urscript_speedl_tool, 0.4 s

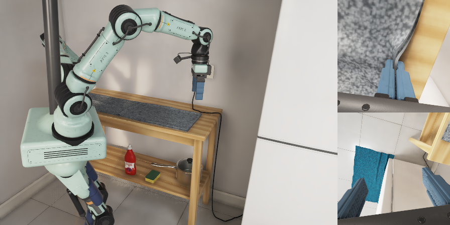R 127 326 1008, 0 100 0, -4 0 100, 94. L -584 581 1672, 0 100 0, -92 0 38, 6. Camera 1372, 1 38 92, 100 -3 0

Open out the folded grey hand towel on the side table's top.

speedl(in_tool([0.002, 0.009, 0.000, 0.00, 0.00, 0.04]), a=5) # right
rq_move(14) # right
speedl(in_tool([0.000, 0.003, -0.020, 0.00, 0.00, 0.00]), a=5) # left
rq_move(110) # left
